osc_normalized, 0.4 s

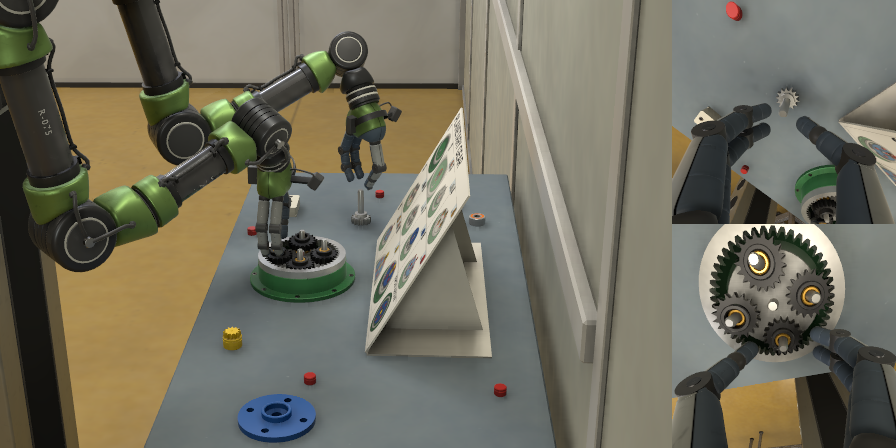R 349 129 77, 0 0 -100, -3 -100 0, 56, tips 0 -36 145, 12 35 146, -12 38 147. L 459 390 98, -9 9 -99, 70 -70 -12, 26, tips 0 22 146, 12 -21 147, -12 -21 147. Base. Camera 748 -1570 852, -16 91 -39, 99 16 -2

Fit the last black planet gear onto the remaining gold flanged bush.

[0.071, 0.103, 0.079, -0.001, 0.000, 0.056, 0.30, 0.000, 0.038, -0.003, 0.000, -0.041, 0.000, 0.000, -0.043, -0.001, 0.000, 0.000, 0.000, 0.000, 0.000, 0.000, 0.59, 0.000, 0.000, 0.000, 0.000, 0.000, 0.000, 0.000, 0.000, 0.000, 0.000, 0.000, 0.000]
